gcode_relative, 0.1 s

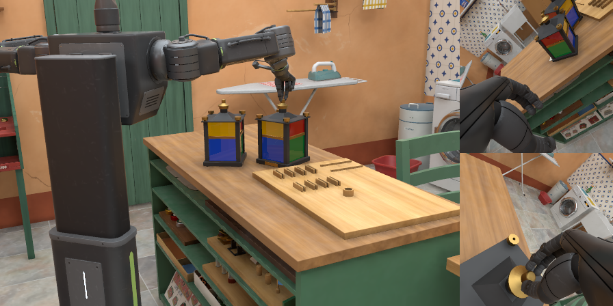R 692 -317 254, 0 -1 -100, 99 -13 0, 13, tips 13 25 104, 20 51 106, 6 52 105, -9 36 47, -19 35 42. L 419 345 301, 0 0 -100, -77 64 0, 40, tips 13 -13 104, 20 -65 105, 5 -66 105, -9 -33 55, -18 -33 50. Base. Camera -1187 -794 572, 91 33 -26, 34 -94 -3

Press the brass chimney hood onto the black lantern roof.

T1 G91 G1 X-10.4 Y-13.1 Z10.7 A0.0 B0.0 C0.0 S20.3
T1 M100 (thumb) -0.1 -4.5 -0.1
T1 M100 (index) 0.0 7.6 1.0
T1 M100 (middle) 0.0 5.7 0.8
T1 M100 (ring) 0.3 -0.3 1.2
T1 M100 (little) 0.7 0.0 1.1
T2 G91 G1 X0.1 Y0.3 Z-0.1
